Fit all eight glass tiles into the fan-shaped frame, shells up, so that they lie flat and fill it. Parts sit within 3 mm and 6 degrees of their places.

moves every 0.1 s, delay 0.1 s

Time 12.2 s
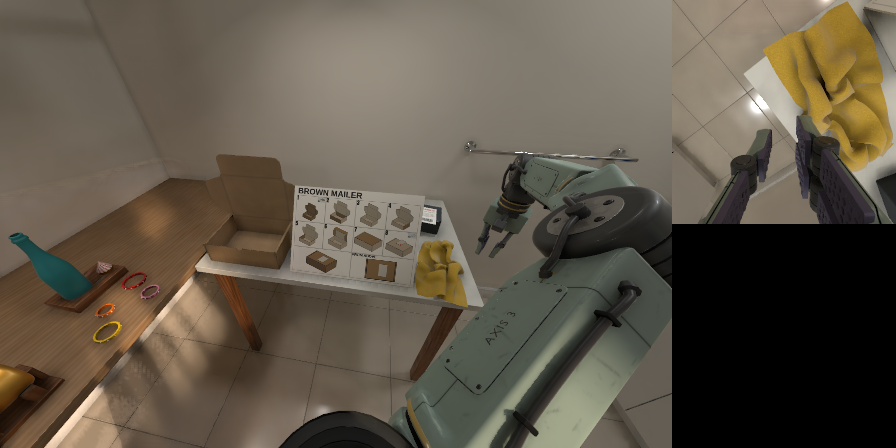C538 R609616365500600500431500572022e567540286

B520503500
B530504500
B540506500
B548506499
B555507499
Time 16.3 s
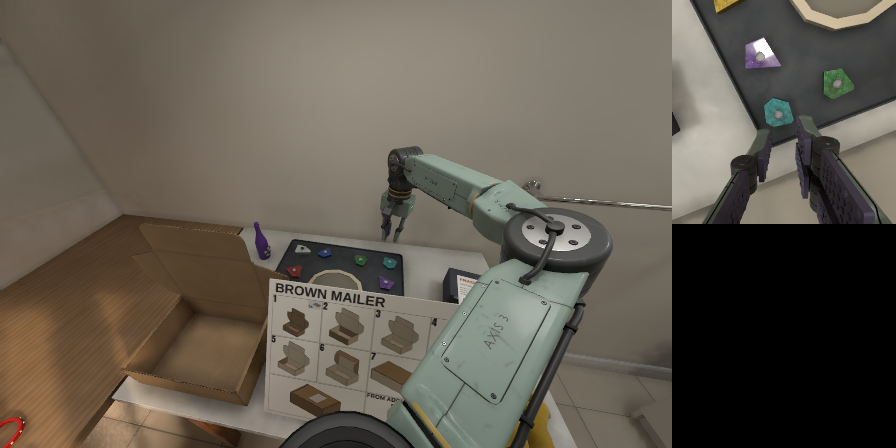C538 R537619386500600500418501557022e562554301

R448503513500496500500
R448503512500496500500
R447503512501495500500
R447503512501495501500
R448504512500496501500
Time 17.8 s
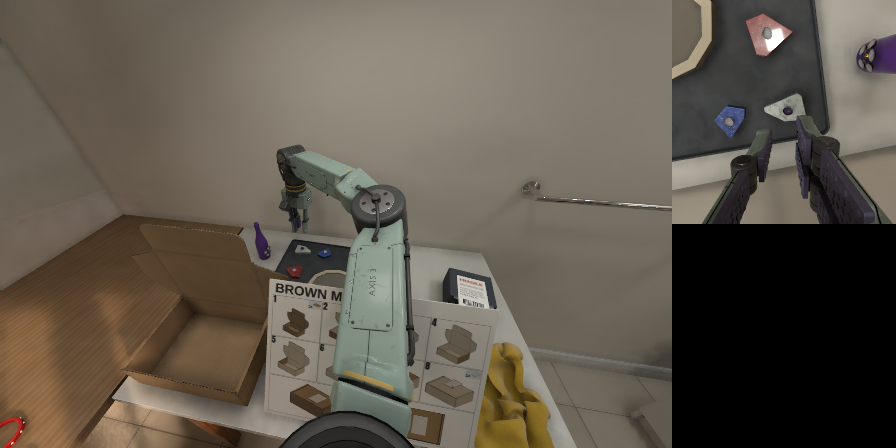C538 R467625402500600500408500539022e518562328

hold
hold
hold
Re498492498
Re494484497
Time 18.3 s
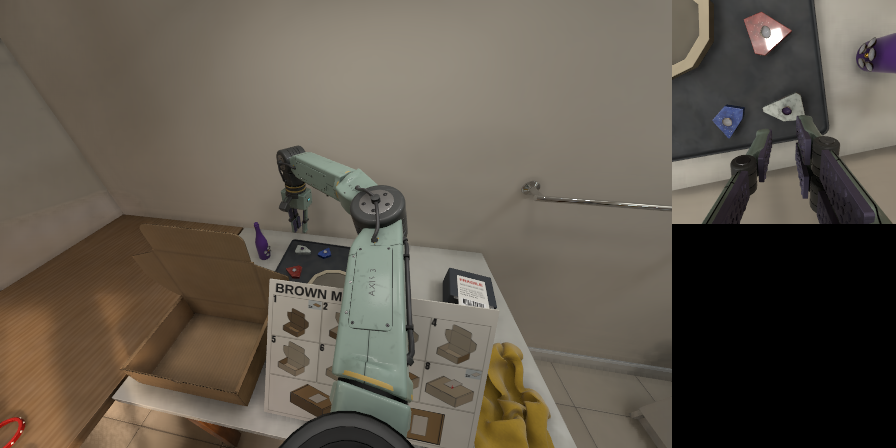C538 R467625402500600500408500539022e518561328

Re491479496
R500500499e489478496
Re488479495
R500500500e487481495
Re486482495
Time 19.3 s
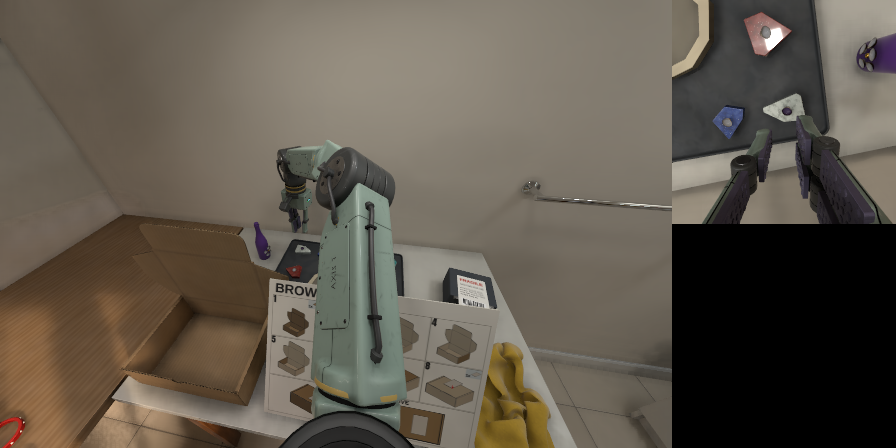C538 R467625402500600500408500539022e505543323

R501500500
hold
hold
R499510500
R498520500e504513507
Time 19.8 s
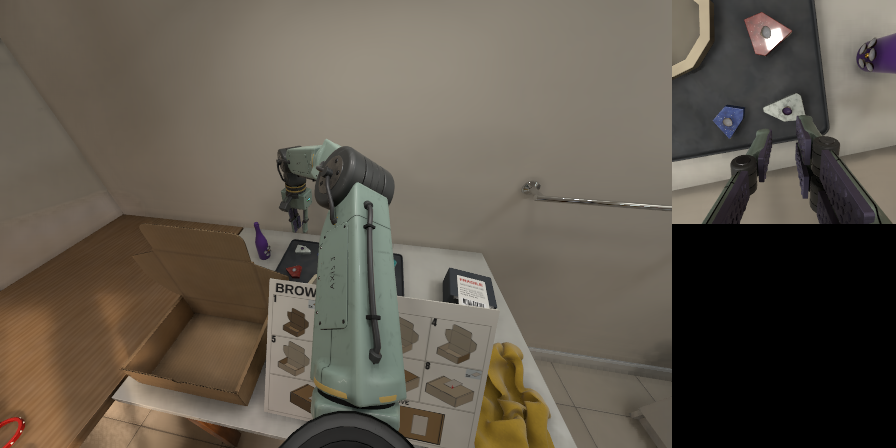C538 R467626402500600500408500539022e505544323

R497524500e507518508
R497521501e507517507
R498515500e505513506
R499508500e504507503
R500503500e502503501
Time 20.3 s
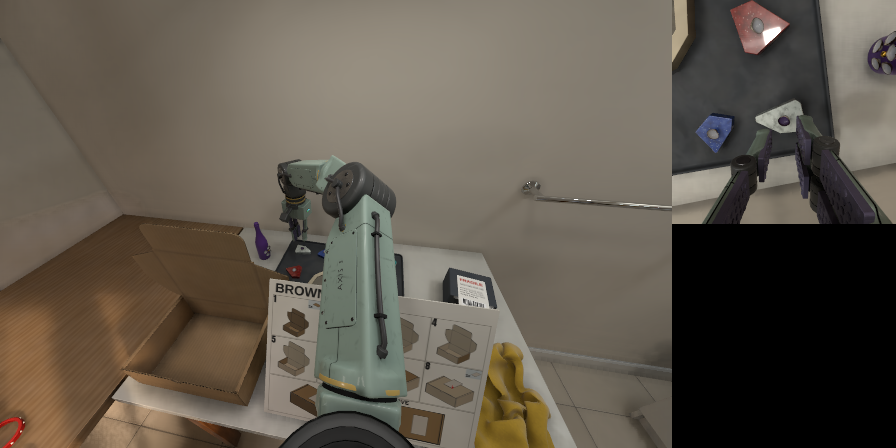C538 R466636402500600500408500539022e508551326

Re500501501
hold
hold
R500513500e506512504
R501526500e509522507
R501528500e509524507
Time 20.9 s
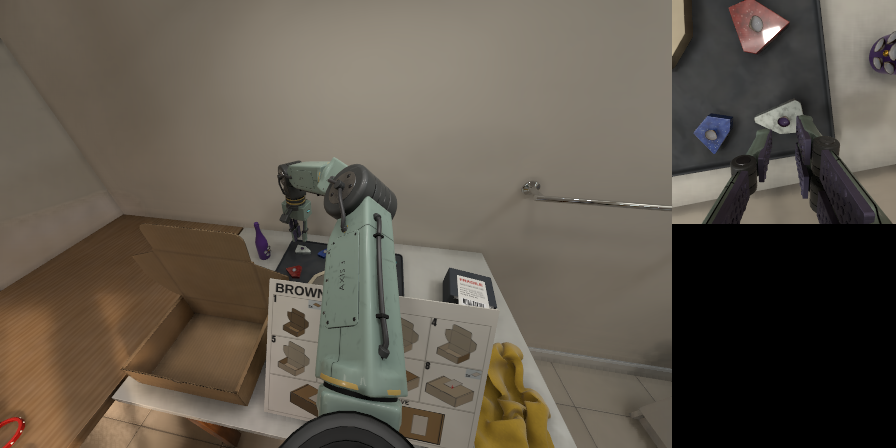C538 R466639403500600500408500539022e510556328

R501518501e507518505
R500511500e505513504
R500509500e504509502
R500509500e502508502
R500506500
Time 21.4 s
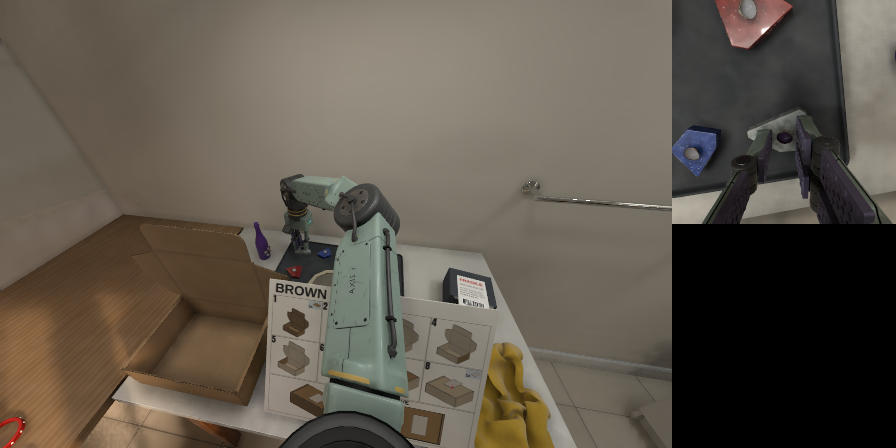C538 R466648403500600500408500539022e513563329

R500504500
R500504500500500499500
hold
R501504500500500500488
hold
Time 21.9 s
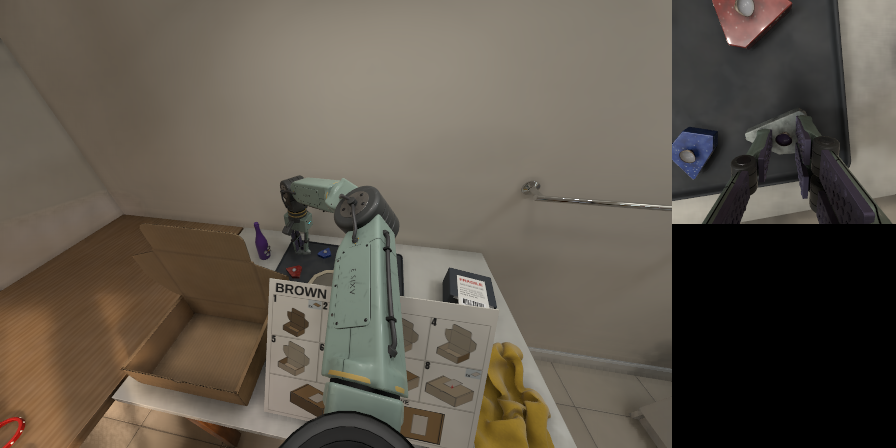C538 R466648403500600500408500539021e513563329

hold
R500504500500500499500
hold
hold
R501503499
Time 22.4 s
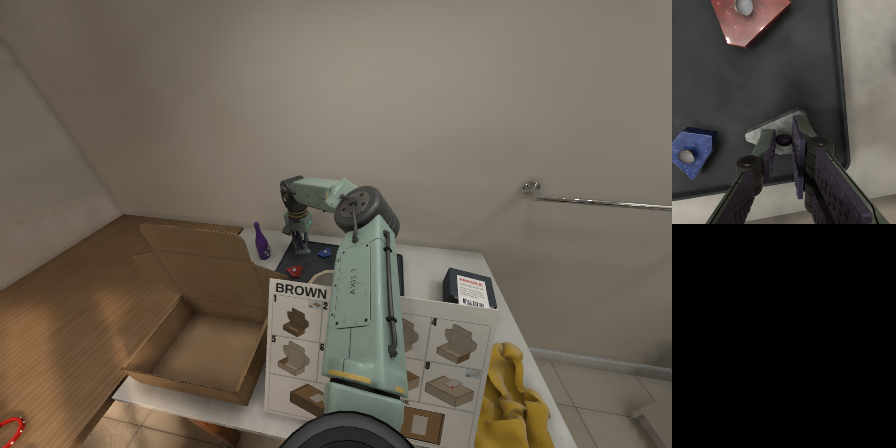C538 R466648403500600500408500539013e513563329

hold
R501503499500500499497
R501503499500500499497
R501503499499500500497
R501503499499500500497
R501503499500500499497
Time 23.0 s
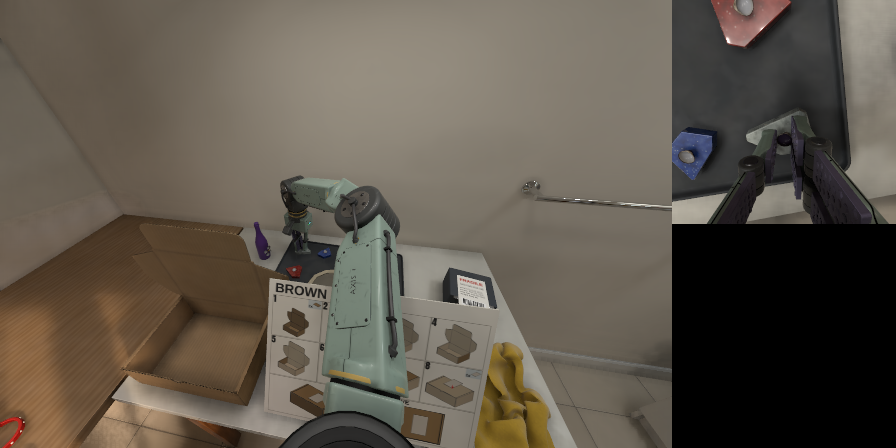C538 R466648403500600500408500539013e513563329

R501503499500500499497
R501503499500500500497
R501503499499499500497
R501503499499499499497
R501503500500500499497
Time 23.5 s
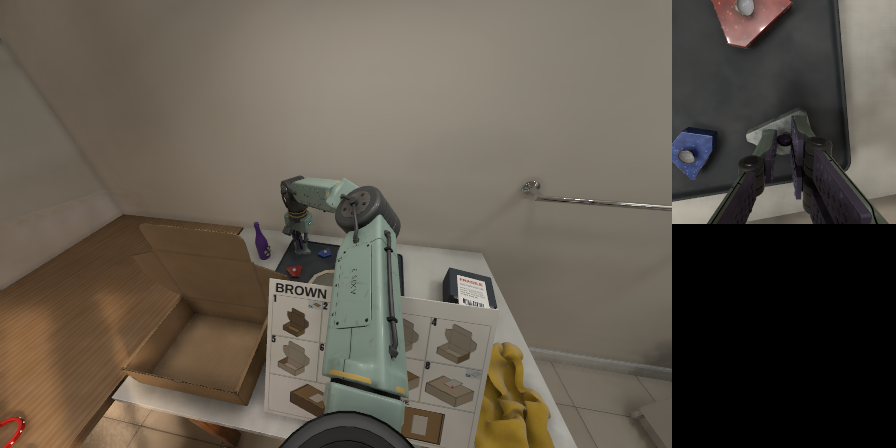C538 R466648403500600500408500539012e513563329

R501503500500500499497
R501501499500501500497
R503493498500503500505
R507483494500505499500
R517475483500508500500e526481491
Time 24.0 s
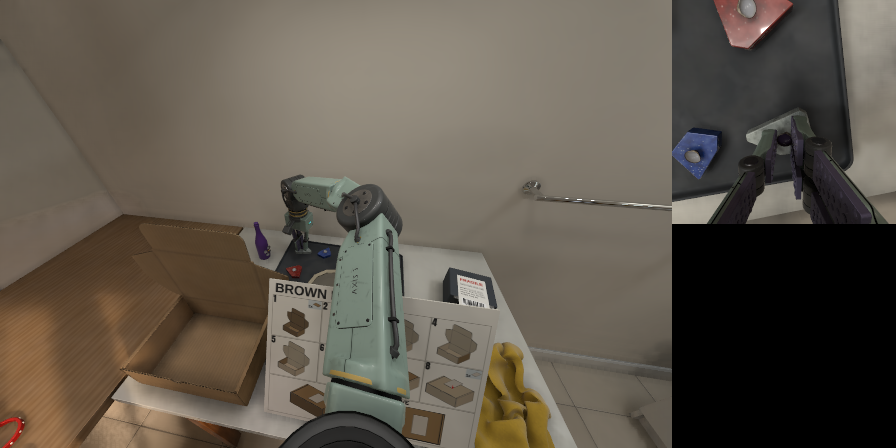C538 R467645401501600500409501542012e515560328

R528475472499512500500e545480483
R537485465499514500500e555489480
R540495462499515500500e557497477
R540500462499515500500e554500474
R541500460499516500500e553503471
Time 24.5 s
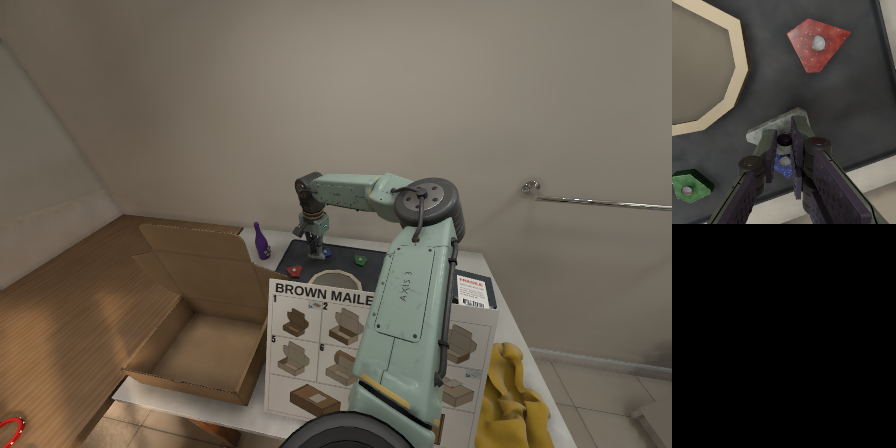C538 R486639384501600501423500564012e542554317

R541500461499515500500e548503469
R540501462499515501500e544504467
R539502463499515500500e542507465
R535502466499513500500e533502467
R526503475499510500500
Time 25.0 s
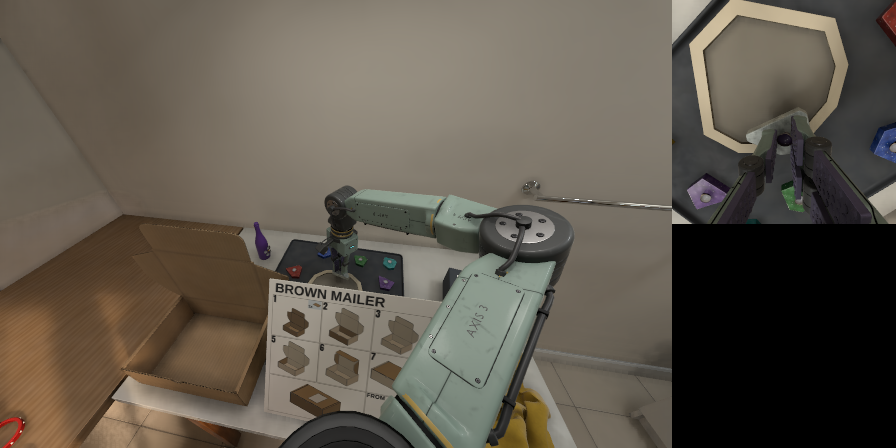C538 R506639364501600501442500582012e565556299

R517503483499508500500
R508504492
R503505497
R500504500
hold
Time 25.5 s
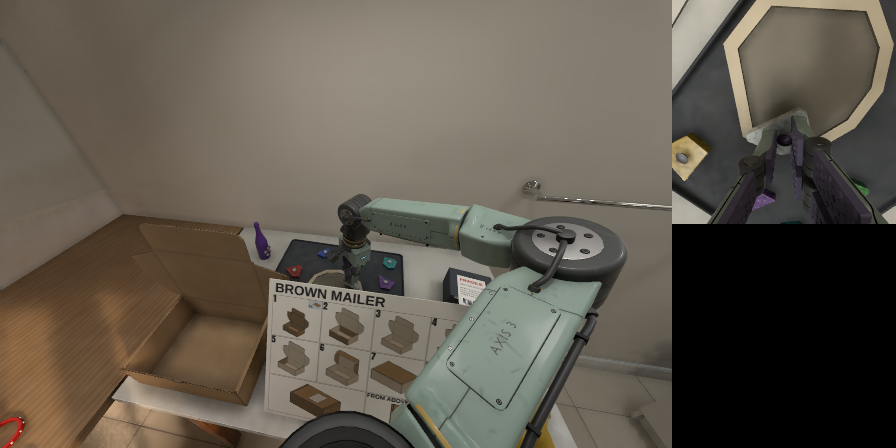C538 R511641360501600500448501586012e568555295

hold
hold
R500505500
R499510500
R499510500
R501507500
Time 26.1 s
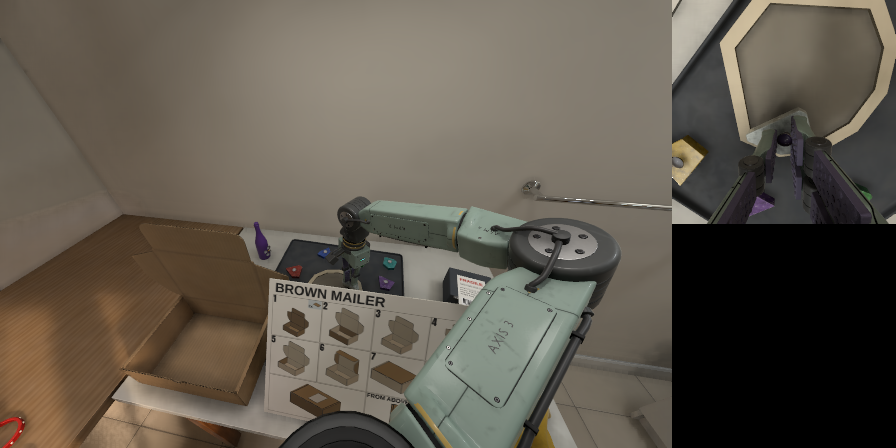C538 R511644360501600499448501586012e568557296

R501505500
R500504500
hold
hold
R500500500
R500499500500500500514
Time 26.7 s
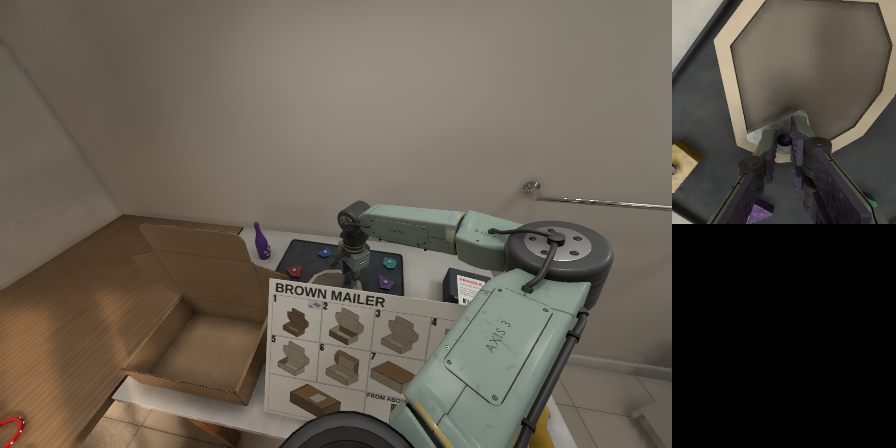C538 R511645360501600500448500586012e569558296

R500499500500500500505
R500499500
hold
hold
R500499500
R500498500500500500505
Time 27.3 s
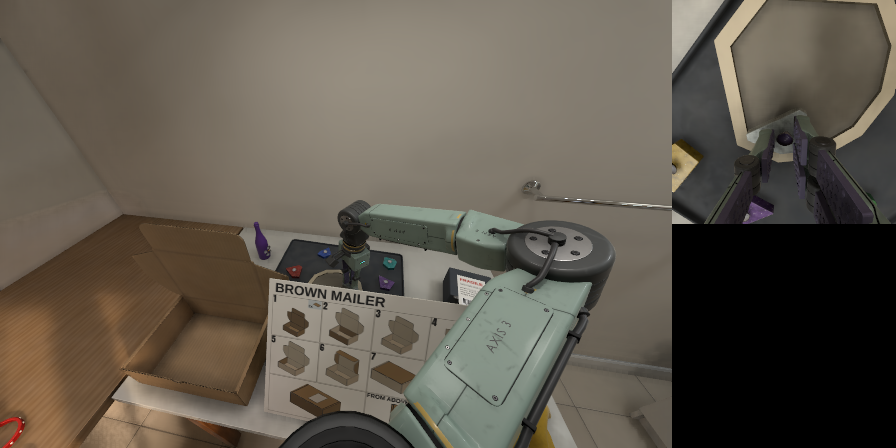C538 R511645360501600500448501586017e569557296

R499493501
R497488505500499500500
R490488518500497500500
R482492531500496500500
R476497539500495500500
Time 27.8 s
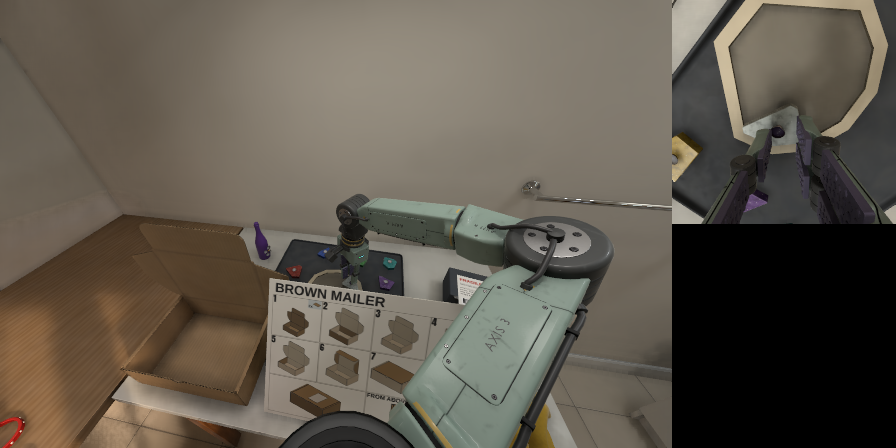C538 R508640365500600500446500584022e564557301

R475500541500495500500
R474500543500495500500
R475500542501495499500
R476501540501495499500
R478502537501495500500
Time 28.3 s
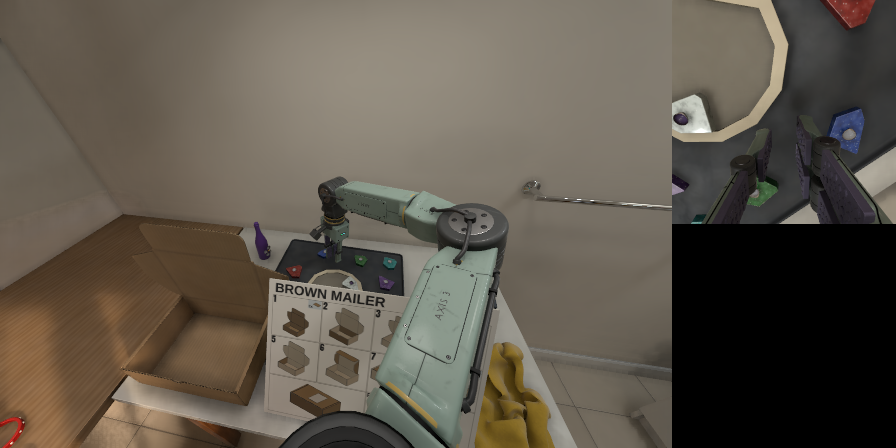C538 R494640387501600499438501579022e546564318

R484503528501496500500
R489503518
R495504509501499500500
R499505504
hold
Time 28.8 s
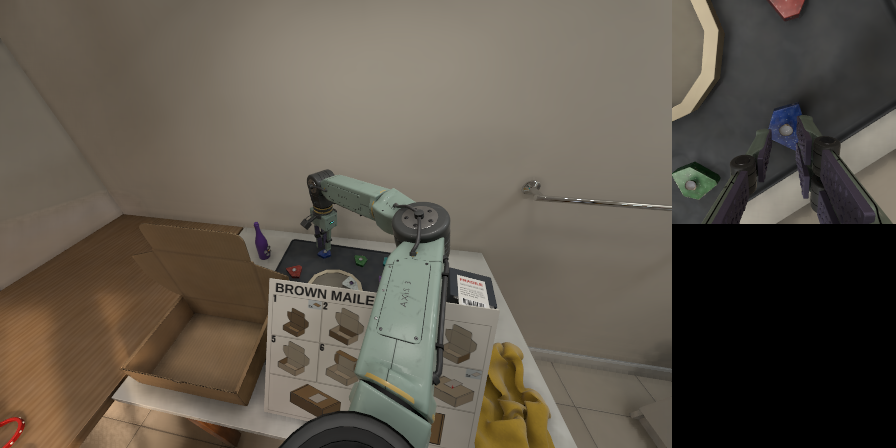C538 R488642398501600499435501576022e537568323

hold
R500500499
hold
R500501500
R500506500
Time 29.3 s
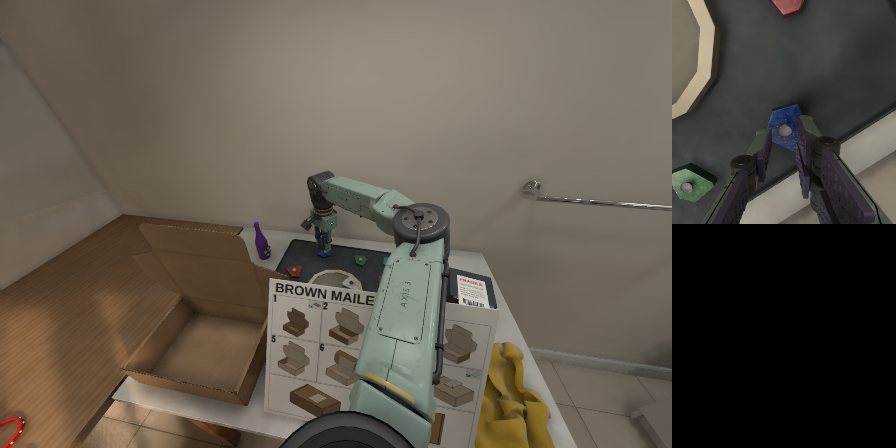C538 R488642398501600499434501576022e537568323

R501511500
R501512500
R500510500
R500507500
R500506500
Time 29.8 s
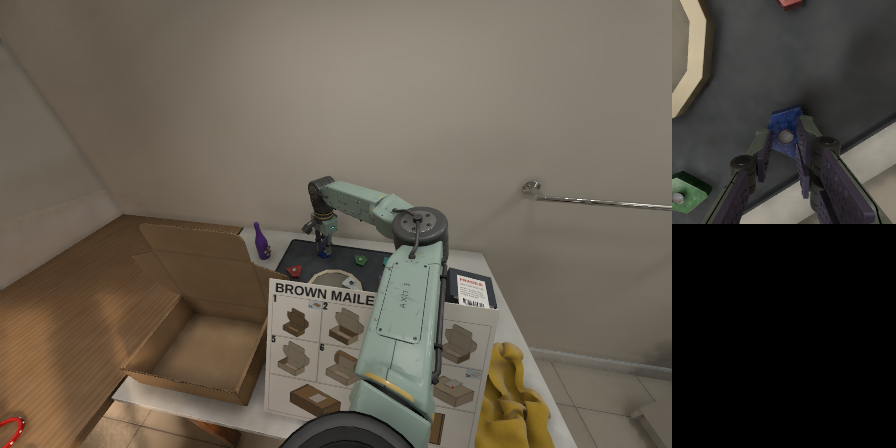C538 R488647398501600499435501576022e537571324

hold
hold
R500502500500500500487
hold
hold
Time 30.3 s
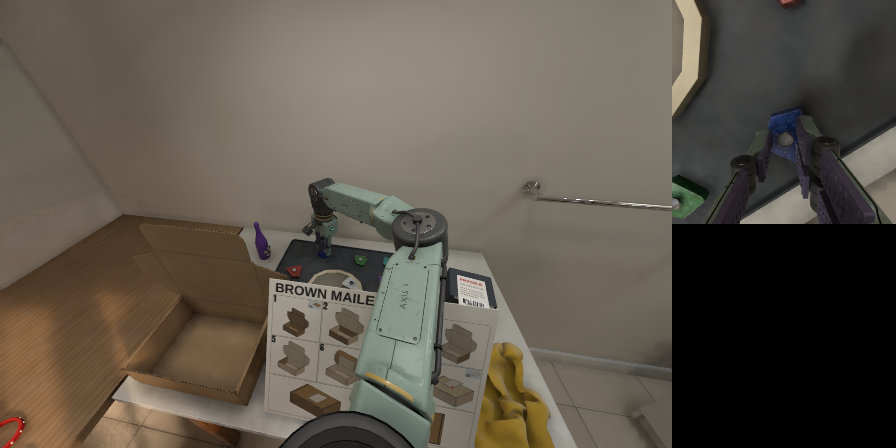C538 R488648398500600500435500576019e537571324

hold
hold
hold
hold
hold
R501491497500506499500
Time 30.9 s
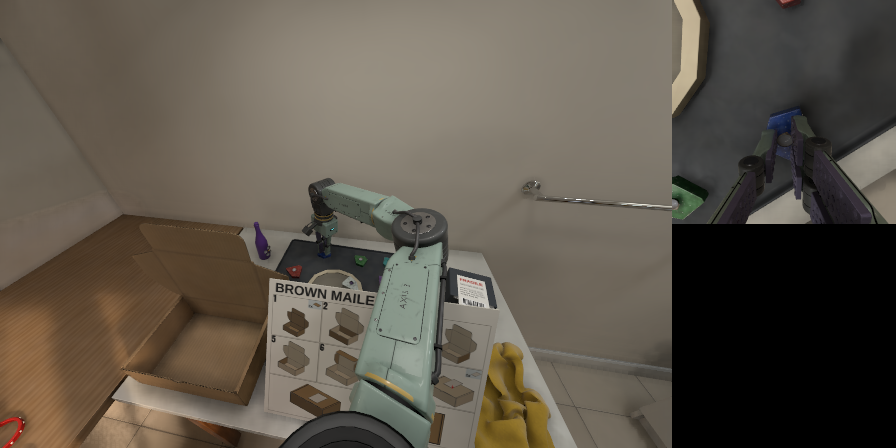C538 R488648398500600500435500576012e537571324

R503481493500514499500
R509475481500523500500
R515477468500529501500
R518486460500534500500
R519495456499537500500e531476472
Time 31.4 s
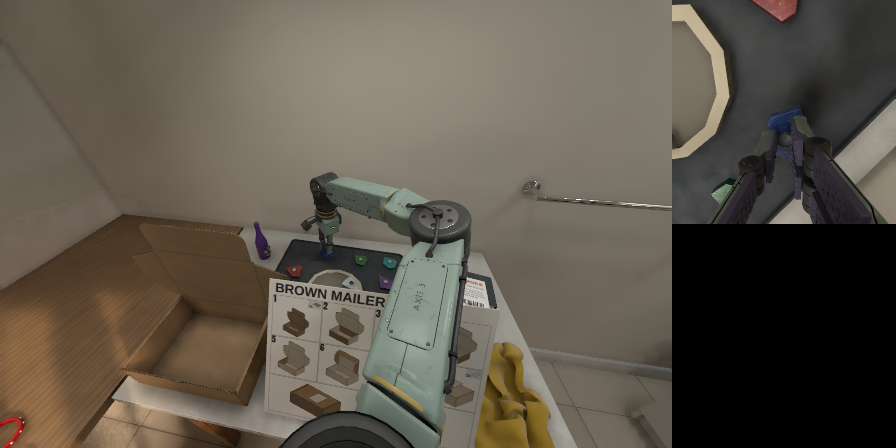C538 R493639388501600501467500594012e548560315

R518501457499536501500e527477472
R518503461499534501500e527487473
R514503470499527500500e523503481
R508503480499518500500
R503505490499509500500
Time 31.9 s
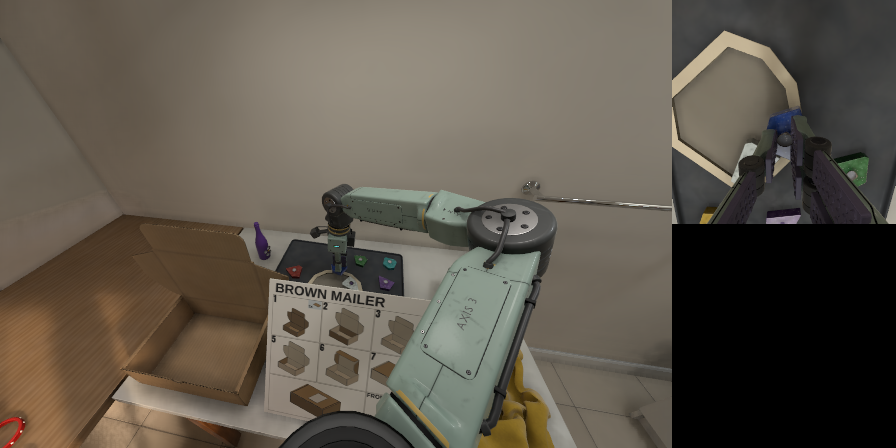C538 R501639368500600500524500597012e561556303

R501505497
hold
hold
hold
R500502501500501500500
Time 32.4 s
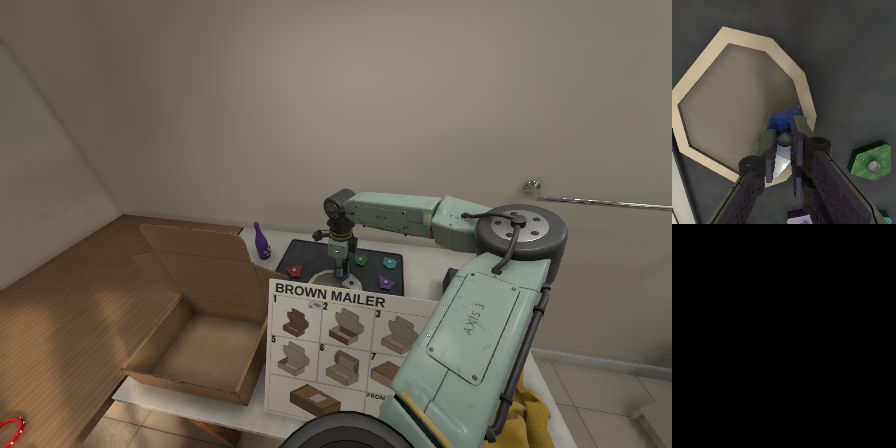C538 R502641367500600499529501596012e561556303

R500504502
R500505501500501500500
R499505500
R499505499
R500505499
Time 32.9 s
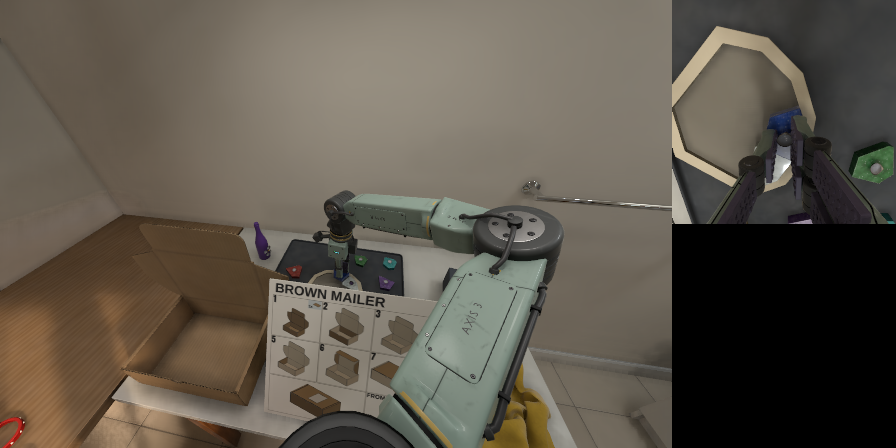C538 R502643367500600499531501595012e561557304

R501504499
R501504500
R501503500
R501502500
hold
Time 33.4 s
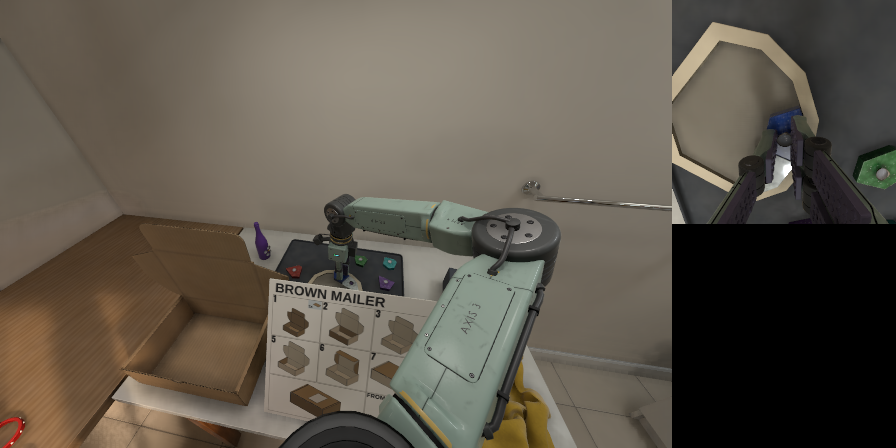C538 R502645367500600499530501595012e561558304

hold
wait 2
R500500501500500500505
hold
R500499500
hold
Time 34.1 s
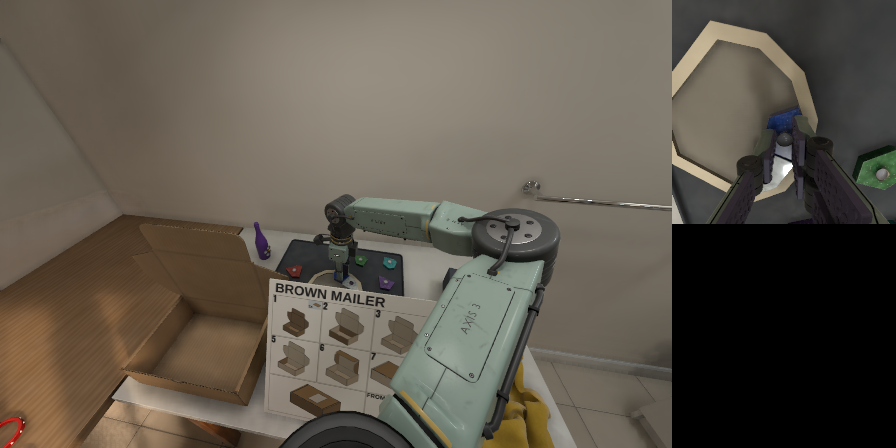C538 R502645367500600499530501595017e561558304

hold
hold
R500498500500500500505
R501493500
R506488502
R520489508
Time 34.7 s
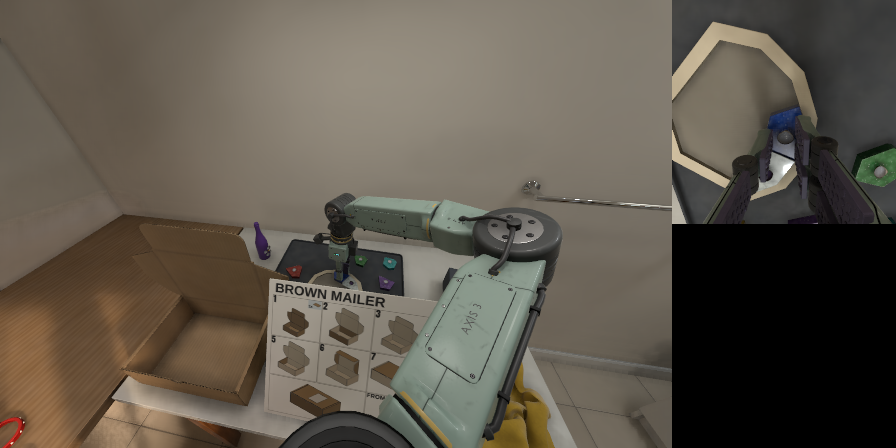C538 R503643367500600499530501595022e562557303

R536492515
R545496518
R549499520
R550500520
R549500520
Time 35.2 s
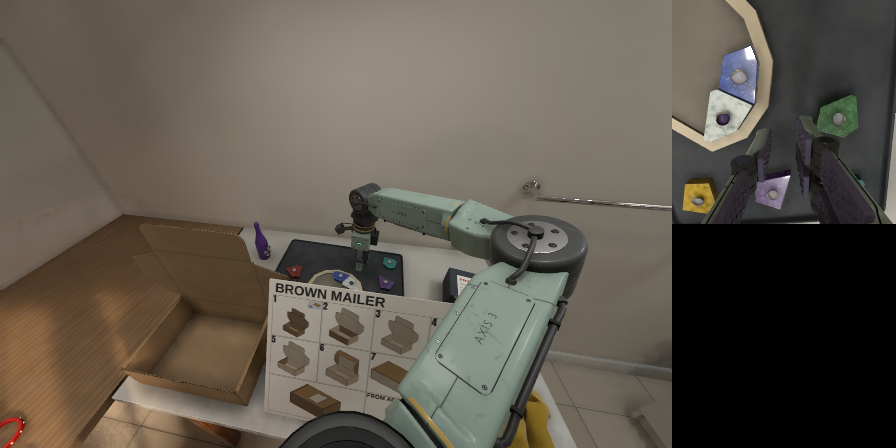C538 R524640376500600499531501595022e567560299

R547501519
R542503517
R533503513
R521503508
R511504504
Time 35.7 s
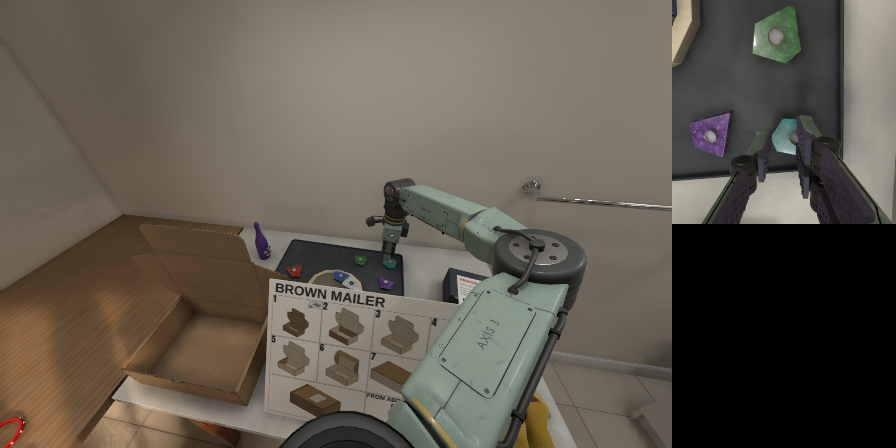C538 R545641384500600499531501595022e568564299

R503505502
hold
hold
hold
hold
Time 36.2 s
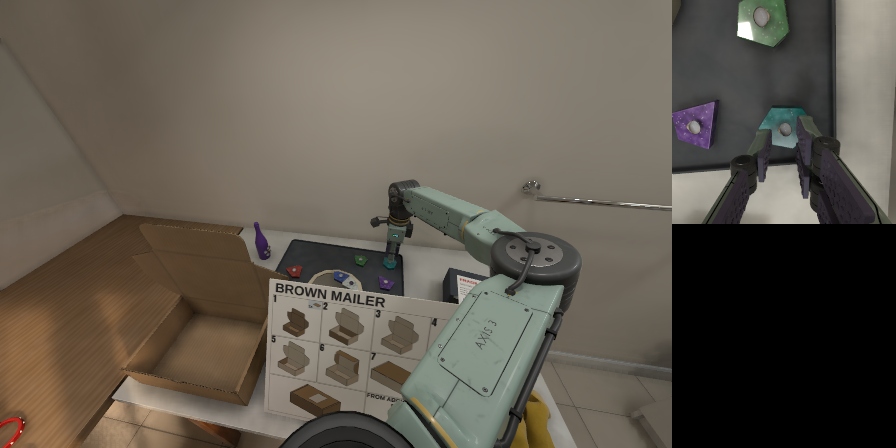C538 R547643385500600499530501595022e568565299

R500506500
R500512500
R499513500
R499509500
R500507500
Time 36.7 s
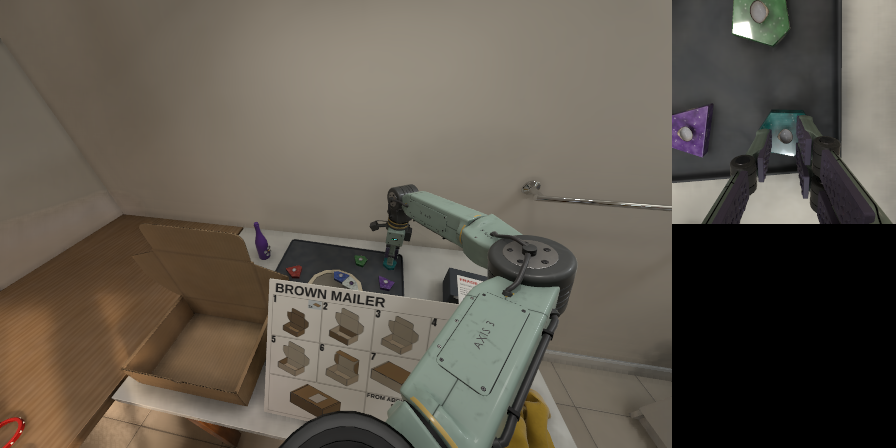C538 R546647385500600499530501595022e568567300

R501506500
hold
R500502500500500500488
hold
hold
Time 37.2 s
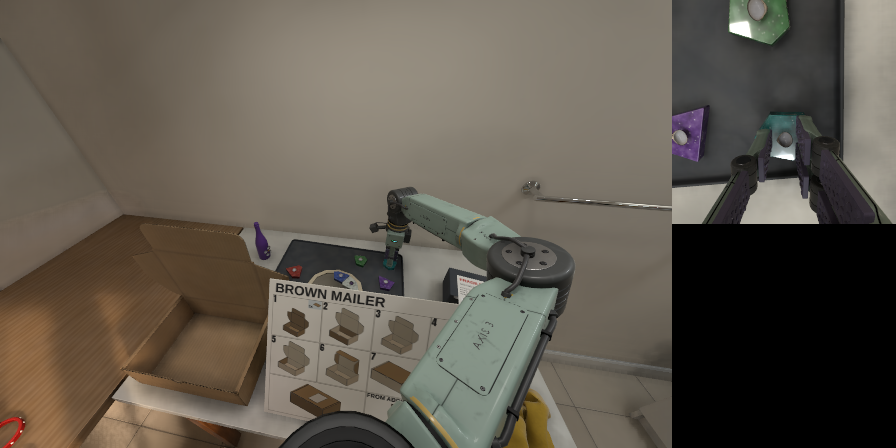C538 R547648386500600500530500595017e568568300

hold
R500502499
hold
R500502499500500500497
R500502499500500500497
R500502499499500500497
R500502499499500500497
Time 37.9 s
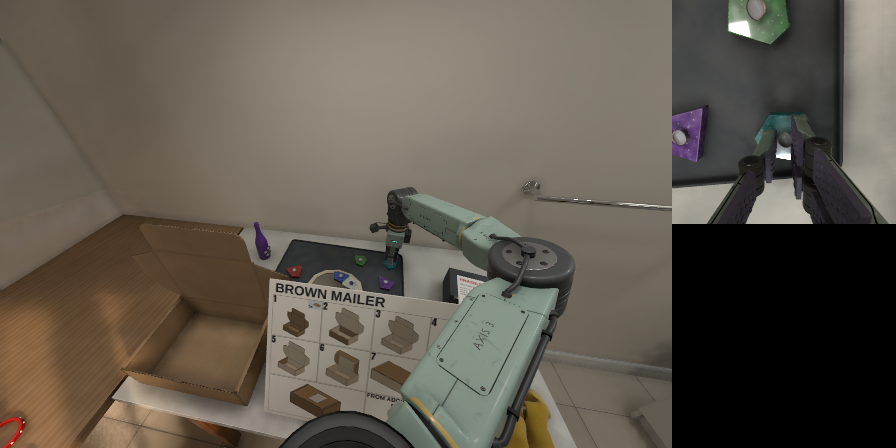C538 R547648385500600500530500595012e568568300

R500502499500500500497
R500502499500500500497
R500502499499500500497
R500502499499500500497
R500502499499500500497
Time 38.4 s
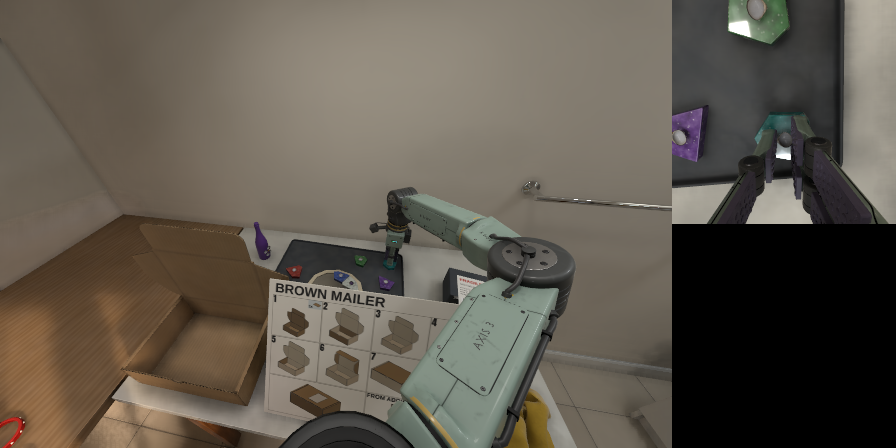C538 R547648385500600500530500595012e568568300

R500502499500500500497
R500502499500500500497
R500502499499500500497
R500502499499500500497
R499500499499502500497
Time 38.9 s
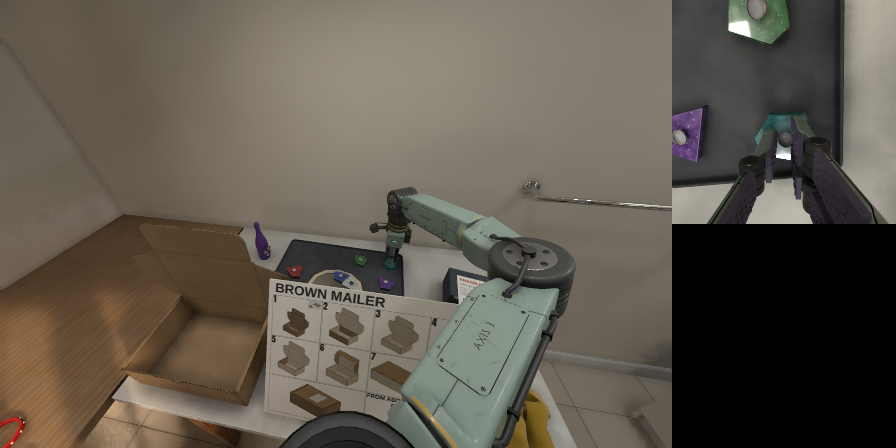C538 R547648385500600500530500595012e568568300

R497492498499508500497
R493482496500515500497
R481475490500525500497
R468476484500534500500
R458485479500540500500
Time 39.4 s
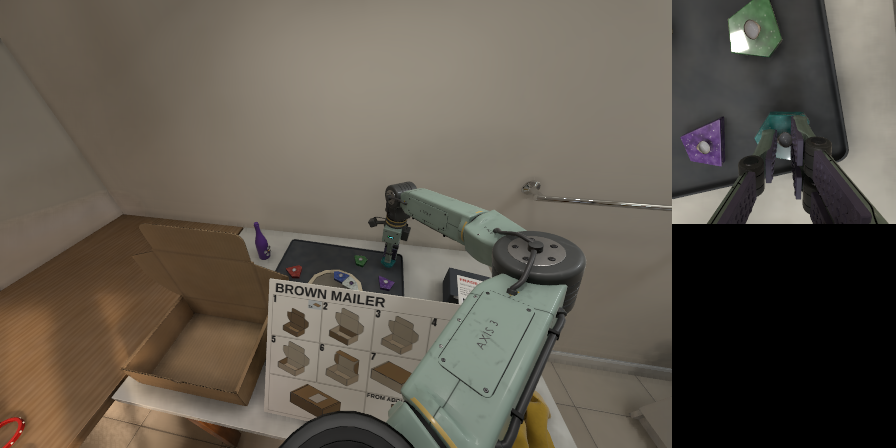C538 R541641382500600499556501583012e568560298

R454495477500543500500
R454500476500545501500e497491499
R454500477500545501500e498497501
R454500476500546501500e497501504
R455500477499544500500e494499507
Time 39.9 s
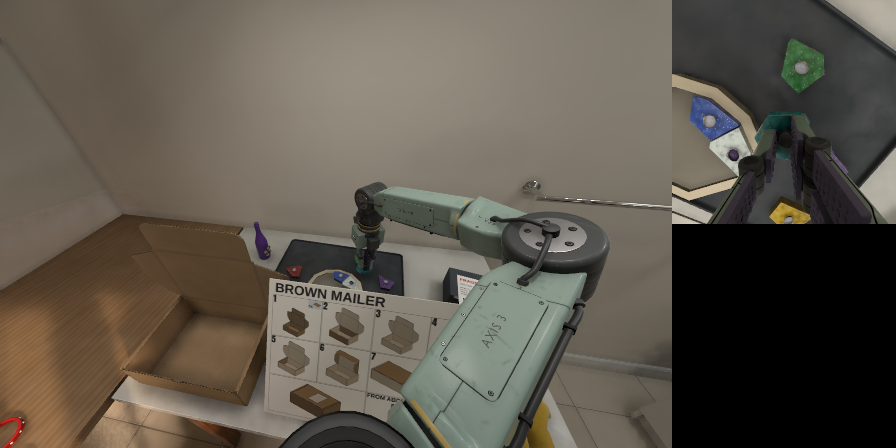C538 R517638370500600500599500517012e566555297

R456502478499542501500e495504508
R461502481500538501500e493503509
R470503485500531500500e492499508
R481503490500521500500
R490504495499512501500
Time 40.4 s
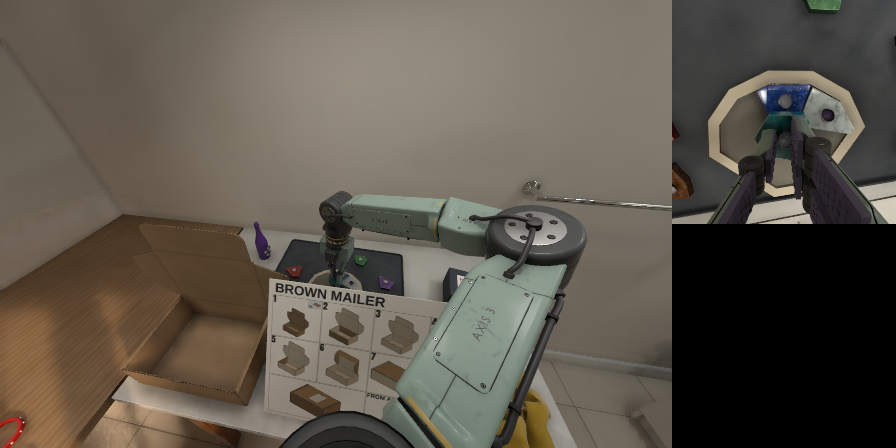C538 R497639360500600500588500452012e562554302

R497505498
R500503500500500500500
hold
hold
hold
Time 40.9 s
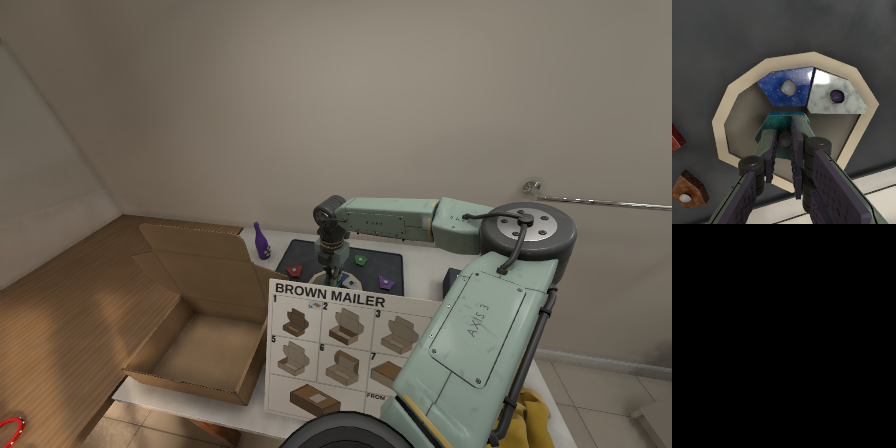C538 R495641359500600500584500446012e562555302

R501502500500501500500
R502504500
R502505500
R501505500
R501505501
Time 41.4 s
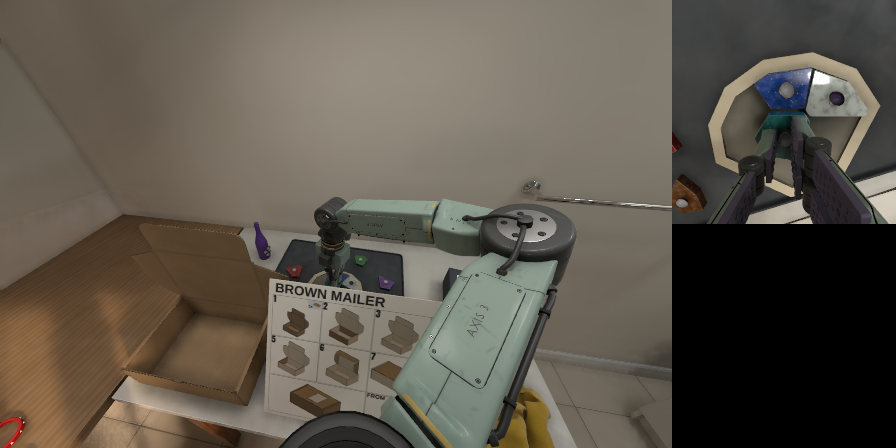C538 R496643359499600500584500446012e562555302

R501505501
R501504500
R501503500
R501503500
hold
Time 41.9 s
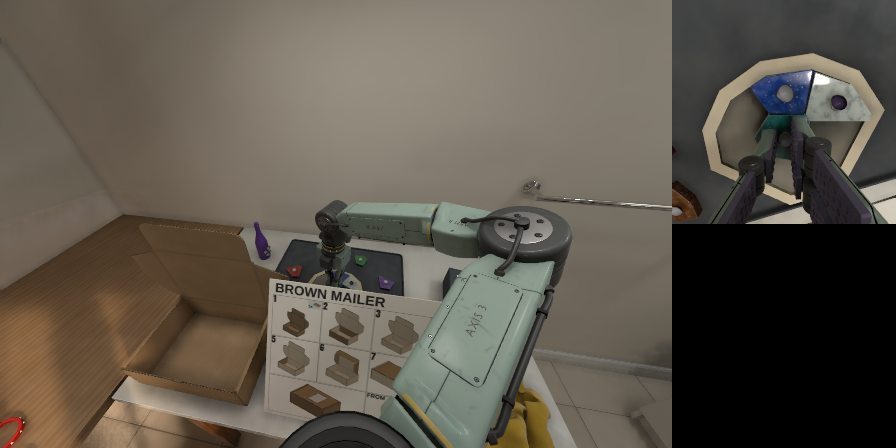C538 R497645359500600500584500446012e562557303

hold
hold
hold
R500500500500500500505
hold
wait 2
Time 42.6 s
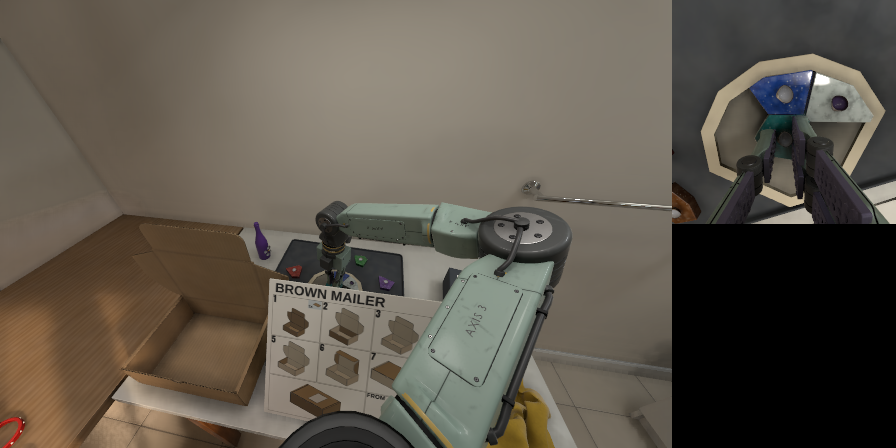C538 R497645359500600500584500446017e562557303

hold
R500499500
R499497500500500500505
R498492500500501500500
R495488500500502500500
R483489498500503500500
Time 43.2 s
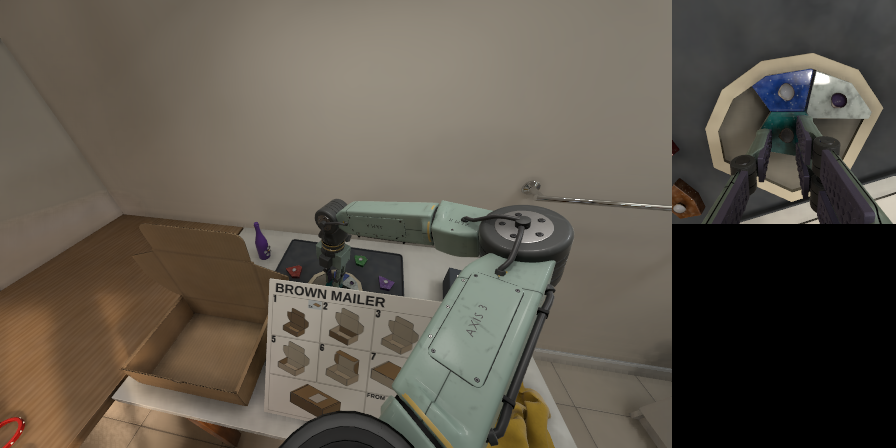C538 R495642359499600500583501444022e562555302

R469493497500504500500
R460497496500504500500e481506520
R456499496500505500500e480515523
R455500496500505500500e476511523
R455500496500505500500
